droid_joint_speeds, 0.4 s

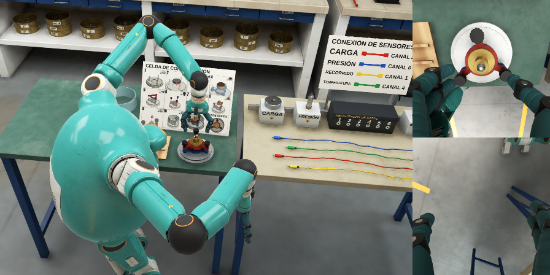R joints 64 110 -54 129 107 -81 -52, 296 -383 163, 0 0 -100, 0 100 0, 126, tips 0 -75 146, 12 74 147, -12 74 147. L joints 121 57 -108 117 -69 64 38, 377 120 142, -1 1 -100, 82 -57 -1, 72, tips 0 45 146, 12 -44 147, -12 -44 147. Torso joints 487. Base. Camera -189 -1078 1260, 34 67 -66, 91 -42 4

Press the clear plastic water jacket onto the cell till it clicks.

[0.00, 0.00, 0.00, 0.00, 0.00, 0.00, 0.00, 0.00, 0.000, 0.000, 0.000, 0.000, 0.000, 0.000, 0.000, 0.000, 0.000, 0.21, 0.31, 0.15, 0.01, 0.27, 0.36, -0.22, 0.27, 0.000, 0.000, 0.000, 0.000, 0.000, 0.000, 0.000, 0.000, 0.000, 0.000, 0.000, 0.000, 0.000]
